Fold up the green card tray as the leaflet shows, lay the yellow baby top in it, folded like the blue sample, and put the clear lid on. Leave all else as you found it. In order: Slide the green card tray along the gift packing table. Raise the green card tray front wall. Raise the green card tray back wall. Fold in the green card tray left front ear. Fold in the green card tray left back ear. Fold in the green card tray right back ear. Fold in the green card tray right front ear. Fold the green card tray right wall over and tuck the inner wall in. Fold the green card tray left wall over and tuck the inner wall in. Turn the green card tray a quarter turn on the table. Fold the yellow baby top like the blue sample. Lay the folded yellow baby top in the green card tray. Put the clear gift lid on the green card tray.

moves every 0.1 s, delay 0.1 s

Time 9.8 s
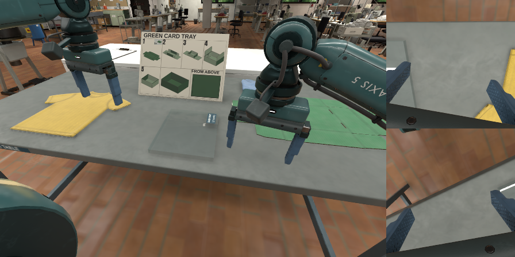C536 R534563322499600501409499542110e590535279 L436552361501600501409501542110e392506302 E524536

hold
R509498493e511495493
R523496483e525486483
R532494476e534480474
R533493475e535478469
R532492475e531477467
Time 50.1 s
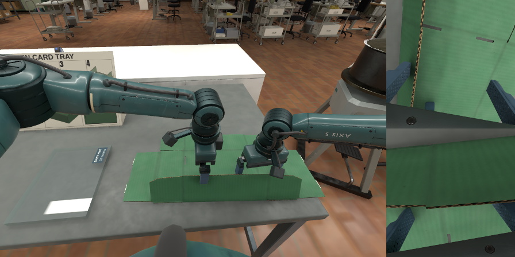C541 R548617333499600502401499486110e611543295 L505601332502599513498487599110e434529310 E494541

hold
L500503496499500500500
L500504489497500500500
L500506483495500500500
L500507480494500500500
L500508478494500500500
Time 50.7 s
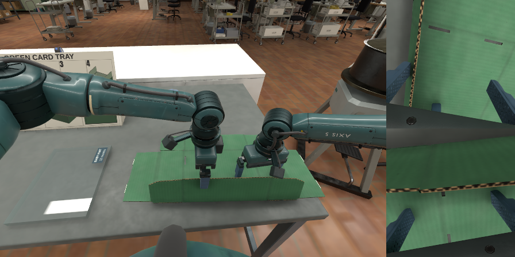C541 R548617333499600502401499486110e611543295 L505603328502600508498492600110e434530310 E494541

L501507478495500500500
L501506481496500500500
L501504486e501499500
L501502492
L501500497499500501500
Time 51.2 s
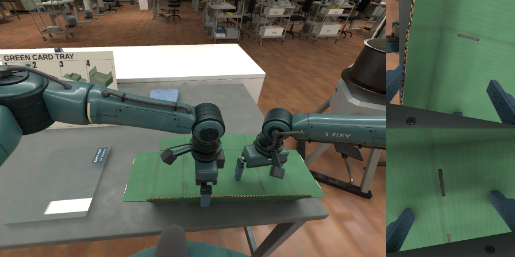C541 R548617333499600501401499486110e611543295 L505606317502600500498500600110e433532310 E494541

L500500500
hold
hold
hold
L501503495
L501505489
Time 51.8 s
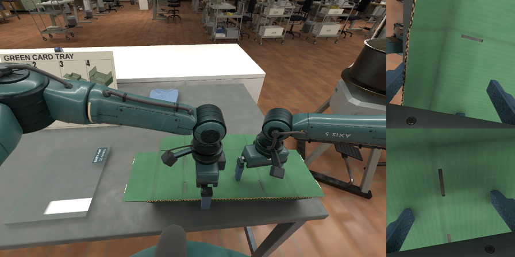C541 R548617333499600502401499486110e611543295 L505606316501600499498501600110e434532310 E494541

L501505487
L500504490
L500503494
hold
hold
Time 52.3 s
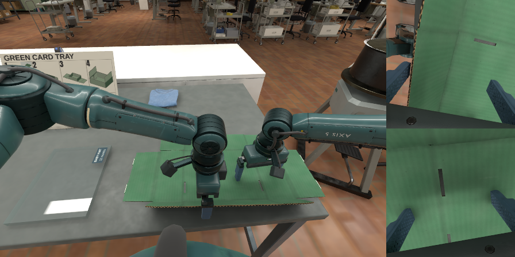C541 R548617333499600501401499486110e611543295 L505608311501600499498501600110e434533310 E494541

hold
R500499497
R500493498
R499493509500502500500
R498497518500504500500
R497500523500505500500
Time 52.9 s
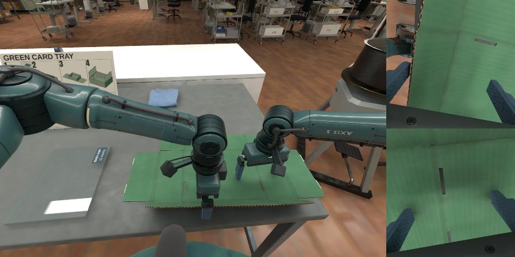C541 R548615335499600501401499487110e610543296 L505608311501600499498501600110e434533310 E494541

R496500525500506500500
R496500525500506500500
R496500523500506500500
R498503515e492498507
R499506507
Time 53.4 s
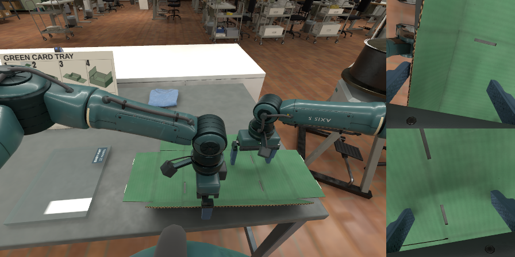C541 R546615347499600500400499497110e605543301 L505608311501600499498501600110e434533310 E494541

R500507503
R501507501
R501505500
hold
hold
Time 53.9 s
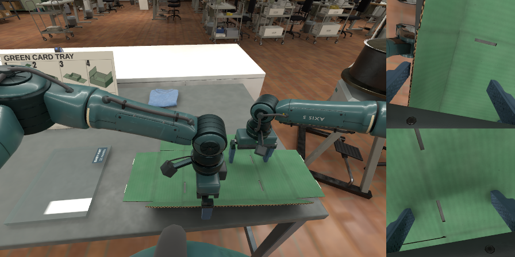C541 R546617349499600501400499498110e603543303 L505608311501600499498501600110e434533310 E494541

L501497506502500500500
L501493513504500500500
L500490517505500500500
L499488519504500500500
L499487522504500500500
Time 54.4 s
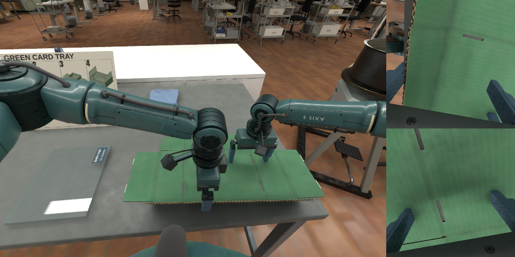C541 R546617349499600501400499498110e603543303 L505604317502600505498495600110e433530310 E494541

L499487524e500491499
L499492523
R501505500500500500500 L500498521
L500503520
L500506520
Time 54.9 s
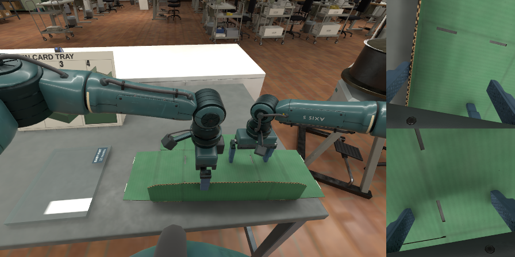C541 R546617349499600501400499498110e603543303 L505601329501600507499493600110e434529310 E494541

L500509518
L499511517499499500500
L499513515
L499514513499500500500
L500513511498500500500
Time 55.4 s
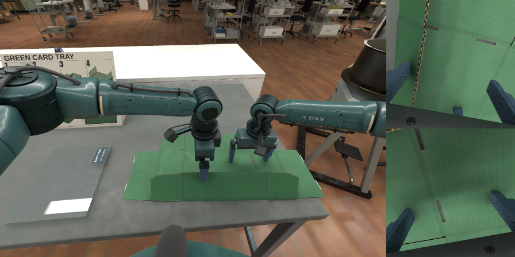C541 R546617349499600501400499498110e603543303 L505606337502600505498495600110e436534310 E494541

L500513509498500500500
L500512508
L500511507
hold
hold
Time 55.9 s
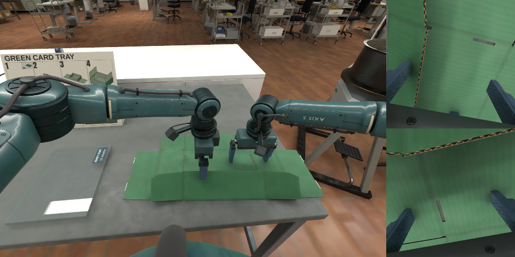C541 R546617349499600501400499498110e603544303 L505608339502600500499500600110e438537311 E494541

hold
hold
hold
hold
hold
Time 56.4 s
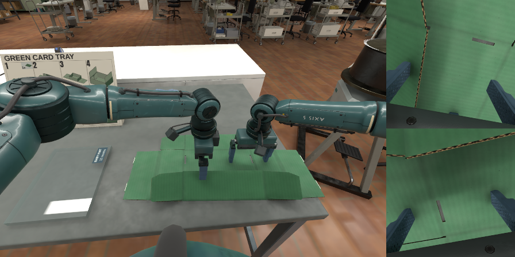C541 R546617349499600501400499498110e603543303 L505609339502600500499500600110e438537311 E494541

hold
hold
hold
hold
hold
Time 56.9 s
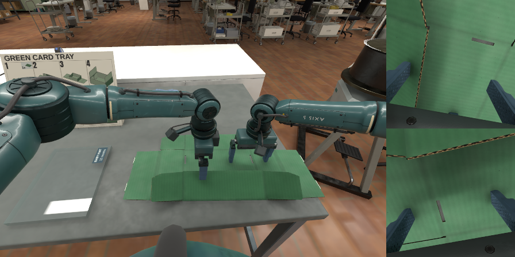C541 R546617349499600501400499498110e603543303 L505609339502600501499499600110e438537311 E494541

hold
L500500500500500500500
L501495497499500500500
L501491492e498491500
L501487488501499500500e495485499
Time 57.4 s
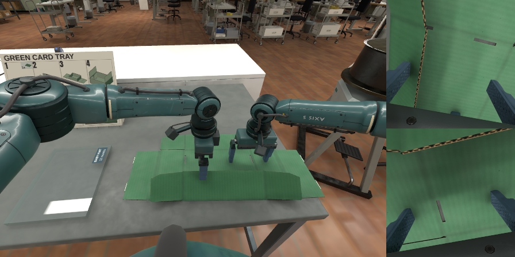C541 R546617349499600501400499498110e603543302 L505607337502600499499501600110e437536310 E494541

L501487482e494486499
L501490480e493491499
L501495480
L502500479
L501505479
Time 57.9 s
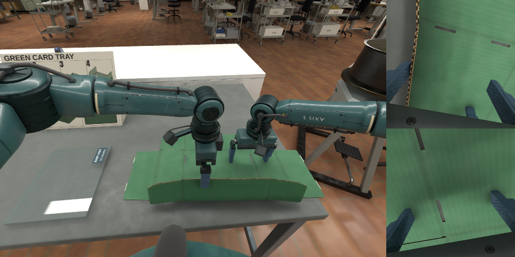C541 R546617349499600501400499498110e603543303 L505602328502600500498500600110e435532310 E494541

L500509479
L500511481
L500509485
L500506492
hold
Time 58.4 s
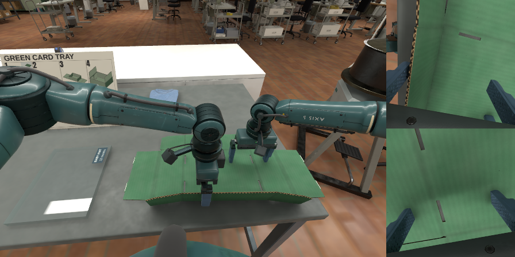C541 R546617349499600501400499498110e603543303 L505606318502600500498500600110e433533310 E494541

L500501500
hold
L500500500500500500460
L500501496503501500460
L500502491507501500460
L500503488508501500460e503489499
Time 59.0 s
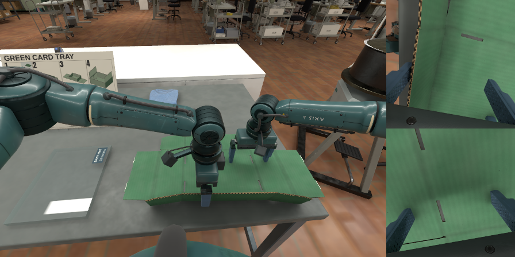C541 R546617349499600501400499498110e603543302 L505607316502600503499497600093e433532310 E494541

R501504499 L501503488508501500460e505489499
R500498499500500500500 L501503488508501501460e506494500
R499491500500502500500 L501503490508501501460
R498484502500505500500 L500504494506501500460
R498483505500509500500 L500506497503501500460
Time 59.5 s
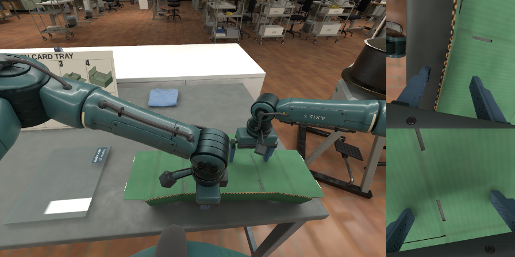C541 R546616349499600501400499500110e603543302 L505608311502599517500483599053e436529309 E494541

R497488508500513500500 L500506500501500500460
R498494509500516500500 L500507501501500500465
R497497509500518500500 L499507502
R496497509500517500500 L499506501
R496497509500517500500 L500506502501500500500
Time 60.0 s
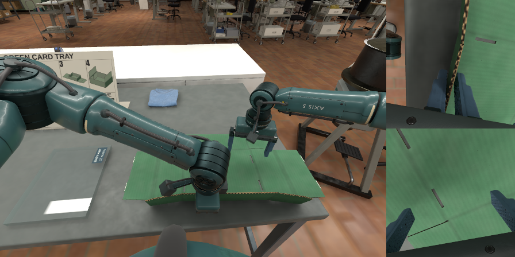C541 R545610353499600501403499525110e601541304 L505612310502598521501479598008e437530310 E494541

R497498509500517500500 L500508500501500500500
R497498509500517500500 L500508501
R496498510500517500500
R497497511500518500500
R497498511500517500500
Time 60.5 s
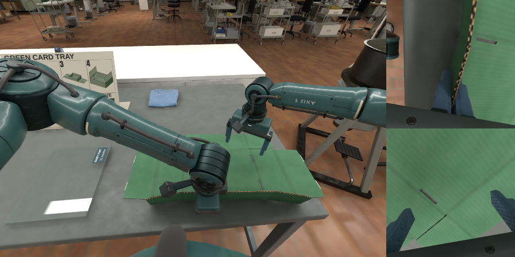C541 R543608358500600501418499557110e597541307 L505612311502597522501478597003e437530310 E494541

R497498510500517500500
R496498510500517500500
R496498510500517500500
R496498511500517500500
R496500510500517500500
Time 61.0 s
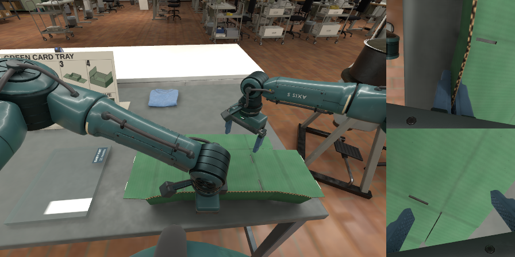C541 R542607363500600501438499578110e594541310 L505612311502597522501478597003e437530310 E494541

R495502510500517500500e492498504
R494505509500517501500e491499505
R494507510500517500500
R494508510500517500500
R493508509500517500500 L500508501
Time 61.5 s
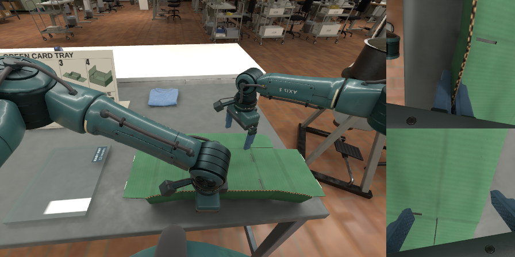C541 R539607367501600501466499594110e588540312 L505611311502597522501478597003e437530310 E494541

R493507510500518500500
R493506510500517500500
R494505508500513500500
R496505505501509500500
R498503503501505500500
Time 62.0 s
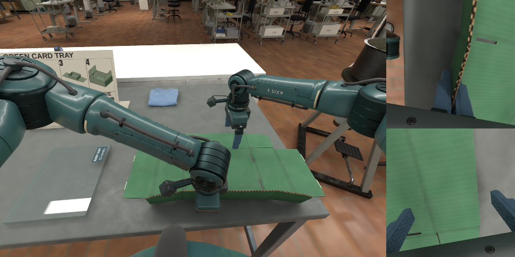C541 R536610372501600501496500600110e582542315 L505611311502597522501478597003e437530310 E494541

hold
hold
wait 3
R501502502
hold
hold
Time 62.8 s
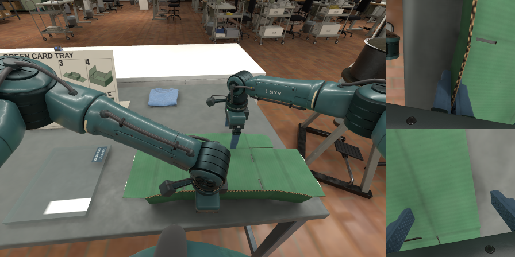C541 R536611372501600502501498600110e582543315 L505611311502597522501478597003e437530310 E494541

hold
L500505500
R498500500499500500500 L501501499
R488499501496500500500 L501499499499500501500
R477496501492500500500 L501496499500500502500
R471496500491500500500 L500493500500500504500
R472497499491500500500 L500491500500500505500
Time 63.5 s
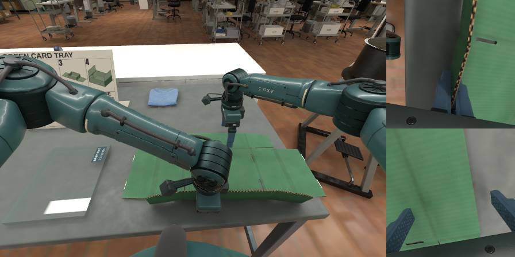C541 R529610373501600493501507600110e571543318 L505610310500598522501478598003e438529310 E494541

R479500498493500500500 L501490500500500505500
R486504498496500500500 L501489500500500505500
R490505498497500500500 L502491500500500504500
R491505498497500500500 L502492500500500504500
R490506497497500500500 L501494501
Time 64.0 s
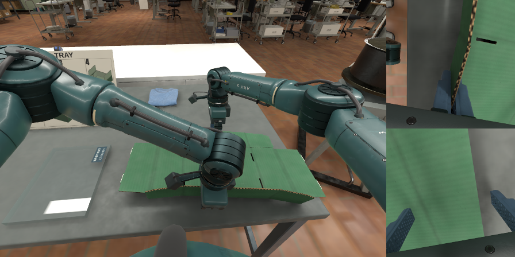C541 R520611372501599484501516599110e561545319 L506605310493597522503478598003e442526309 E494541

R491506497498500500500 L500497501500500502500
R494503499499500500500
L500499500
R500500500
L500500500
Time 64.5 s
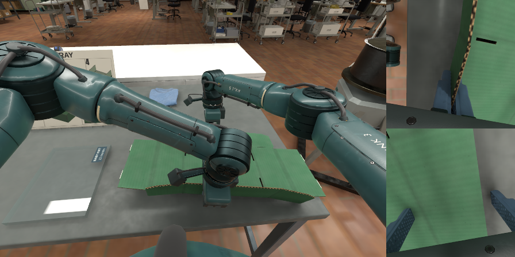C541 R517612371501598480501520598110e556547320 L506603310490597522503478598003e443525309 E494541

R500500499499500500500e497496499
R500497496497500500500
R500496493495500500500
R500498491
R500499492
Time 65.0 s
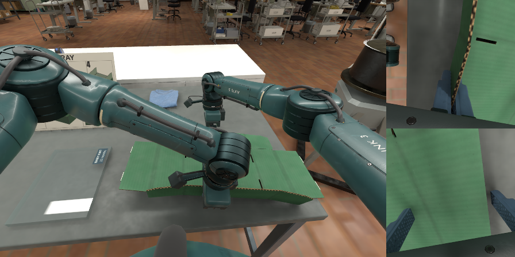C541 R517614369501597476501524597110e555548319 L506605310490597522503478598003e444526309 E494541

R500499493
R500500494 L500500500
R499500495 L499503502501500499500
R499500496 L498506503501500497500
R499499497 L498510503502500496500
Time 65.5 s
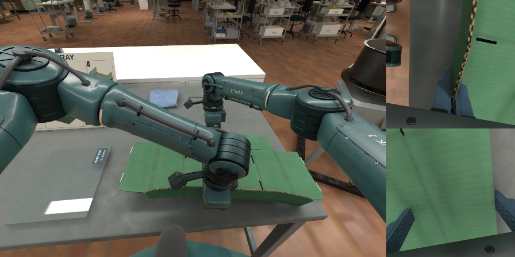C541 R517613367501597476501524597110e559547319 L506606309491597521503480598003e443526309 E494541

R499499497 L499512503502500495500
R499497497 L499511503502500495500
R499496496 L499510503501500495500
R499494494 L499509503
R499491493 L500507504502499498500
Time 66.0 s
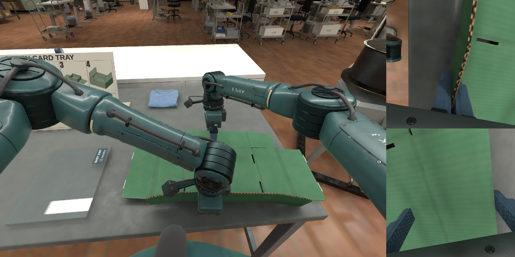C541 R517612366501597476501524597110e560546319 L505611309499598520502480598003e438530310 E494541

R498489492 L500504504502499499500
R498489490
R498489487
R498488485
R498489482
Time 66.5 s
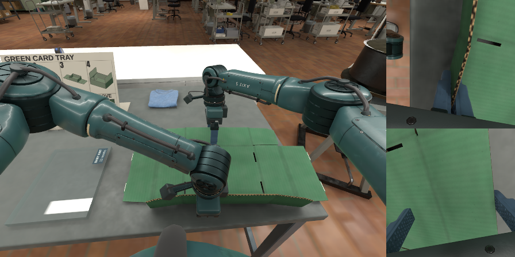C541 R517605364501598478502522598110e565542319 L505613308502598519501481598003e437532310 E494541

R498492479 L499502508
R497494476
R497497474
R497500472
R497503472
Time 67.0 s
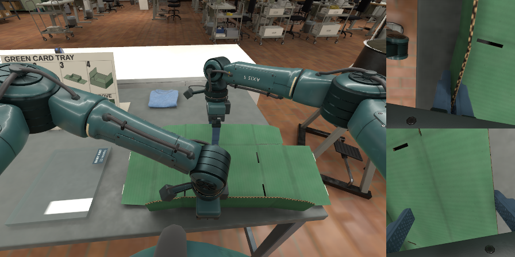C541 R517598359501598482502518598110e571539318 L505613306502599516502484599003e437532310 E494541

R496507475
R498508484492498500500
hold
hold
hold
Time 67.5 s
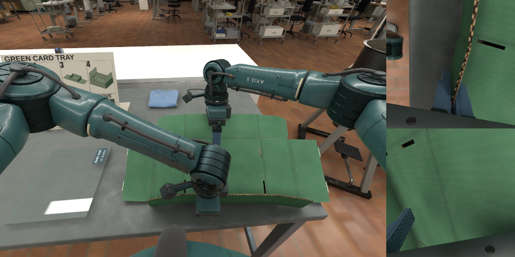C541 R516598352501597476501524597110e573539318 L505613310502598521501479598003e437532310 E494541

R499503499
R500506498
R500507497
R501508496
R501511494501500500500
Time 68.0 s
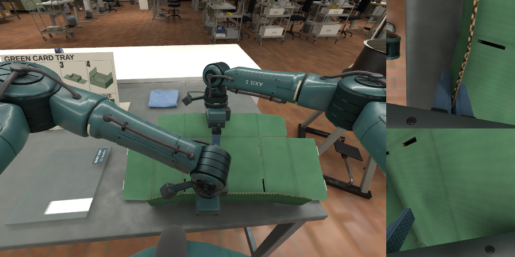C541 R516600352501597476501524597110e573540318 L505613310502598521501479598003e437531310 E494541

R501514493504500500500
R500517494506499500500
R499521494507499500500
R499524492508499500500
R500524490508498500500
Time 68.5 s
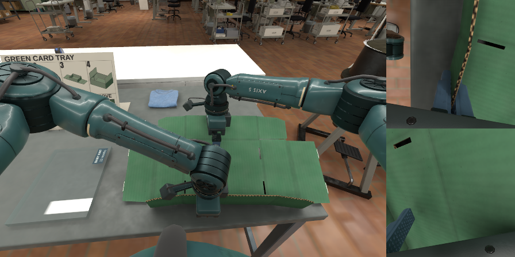C541 R517606352500599487502513599110e577542316 L505613308502598519502481598003e437532310 E494541

R500516492
R500507497
hold
hold
hold
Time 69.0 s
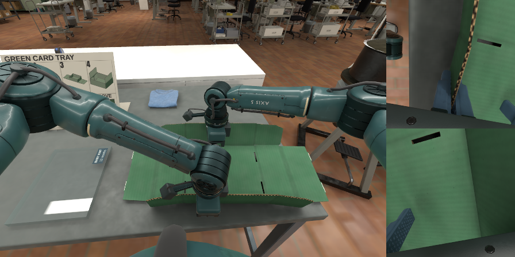C541 R517611350500600492501508600110e579544316 L505613309502598520501480598003e437532310 E494541

R500503504499500499500 L499501505
R500505510497500499500 L499500505
R500506512495499500500
R500504512495499500500
R499502513496500500500
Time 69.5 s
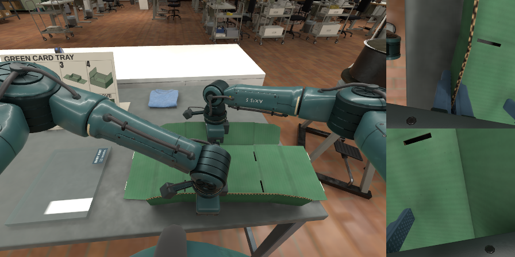C541 R517612353501599486501514599110e575545317 L505613310502598521501479598003e437531310 E494541

R500500513497500500500
R500499514497500500500
R501498514497500500500
R501498515497500501500
R501498513497500501500 L500501498
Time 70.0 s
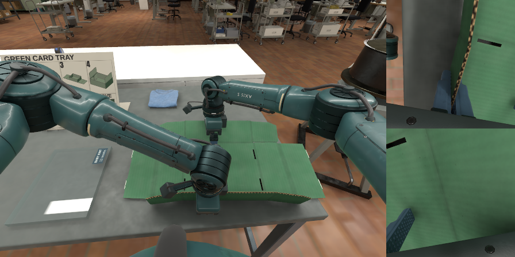C541 R517612361501598478501522598110e566546319 L505613310502598522501478598003e437531310 E494541

R499500507
hold
hold
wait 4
R500499500
hold
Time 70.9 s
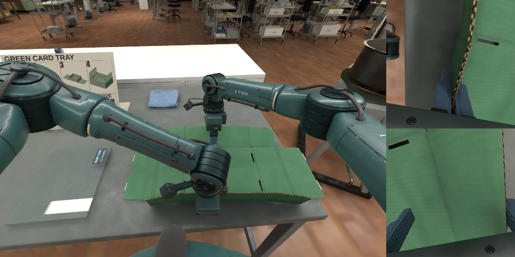C541 R517612363500597477501523597110e563547319 L505613310502598522501478598003e437531310 E494541

hold
hold
R500501499503500500460
R500502498506500500460
R500502497507500500460
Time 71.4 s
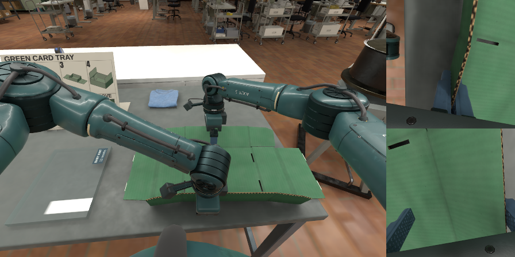C541 R517612363500598480501520598104e564547319 L505613310502598522501478598003e437531310 E494541

R499502497506500500460
R499502497506500500460
R500501497505500500460
R500501497502500500460
R499502497500500500460
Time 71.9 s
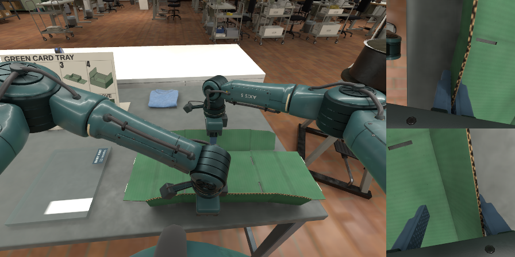C541 R517612362500600491501509600060e571545318 L505613310502598521501479598003e437532310 E494541

R499503498499500500460
R499504497499499500460
R500505496499499500462
hold
R500502499
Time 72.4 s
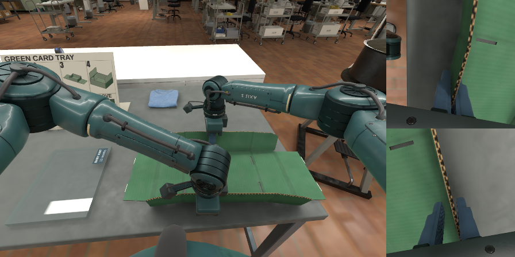C541 R517612362500600491501509600010e571545318 L505613310502598521501479598003e437532310 E494541

hold
hold
hold
hold
L500500501500500500520
R500501500
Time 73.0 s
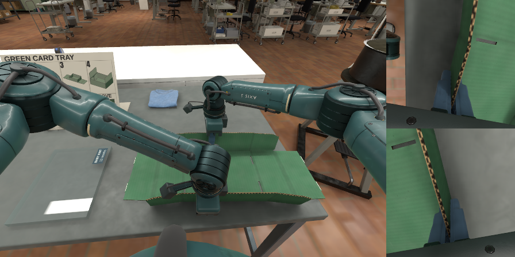C541 R516612362500599490501510599002e571545318 L505613310502598522501478598005e437532310 E494541

R500500500 L500500500
hold
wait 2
L500499500
L500496499
L500488497
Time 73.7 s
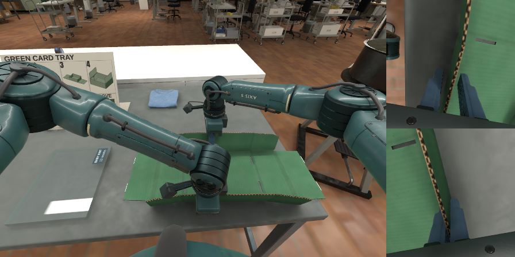C541 R516612361500599490501510599002e571545318 L505613310502598522501478598023e437531310 E494541

L500478495
L500470494499500500500
L500466494497500500500
L500473495497500500500e495484497
L500487498
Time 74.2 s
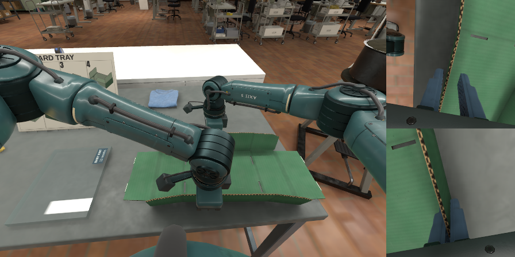C541 R516612361500599490501510599002e571545318 L505600308502598520501480598023e435525309 E494541

hold
hold
hold
L493500498499500500478
L485500495498500500500
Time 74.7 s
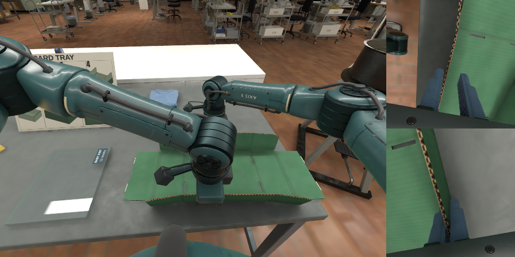C541 R516612361500599490501510599002e571545318 L504597307502598518501482598022e433523308 E494541

L475499492496500500500
L469498491495500500500
L466498490495500500500
R500501501501500499500 L466498490495500500500
R500501500505500499500 L467500490495500500500e466499488
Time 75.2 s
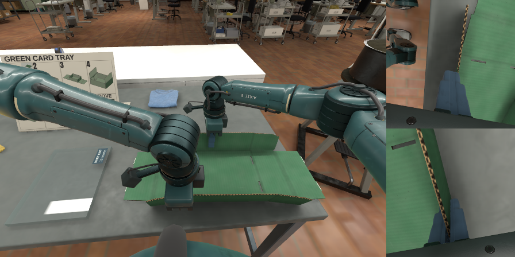C541 R516612361500599490500510599002e571545318 L488596302502599510501490599000e416523305 E494541

R500500499509500499500 L470503490495500500500e470498487
R501501497513500499500 L474510491496500501500e476505490
R501501497515500500500 L479518494496500501500e480511493
R501501497517500499500 L485526496496500500500
R500502497518500499500e513493496 L490531497497500500500
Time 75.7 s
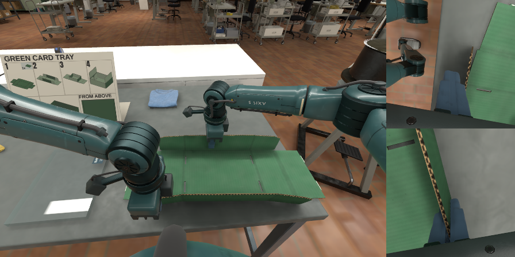C541 R516612360500599510501490599002e577543316 L476601299502600503501497600000e405525301 E494541

R500502496519500499500 L493528499497500500500
R500502496519500499500 L496520500
R500502497518500499500 L498511500
R500502497518500499500
R500503497517500499500 L500500500
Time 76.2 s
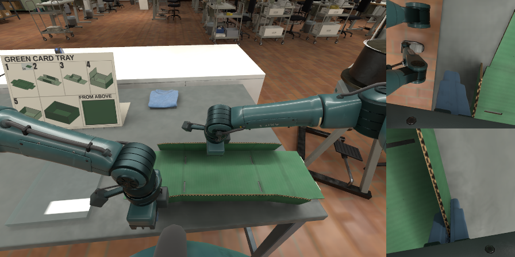C541 R516613358501588547501453588002e584542314 L473613298502600500501500600000e403533300 E494541

R500503496516500499500
R501503497515500499500
R501503498514500500500
R501502498512500500500e499506500
R500502498510500500500
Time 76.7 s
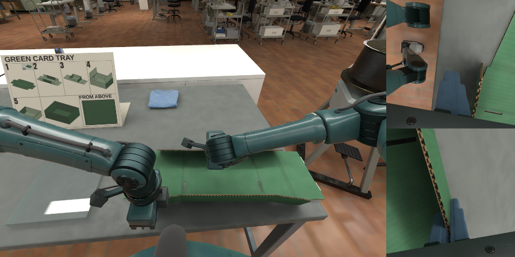C541 R516614356501572569501431572002e584546313 L473612298502600500501500600000e403533300 E494541

R500501499506500500500
R500501500504500500500
hold
hold
hold
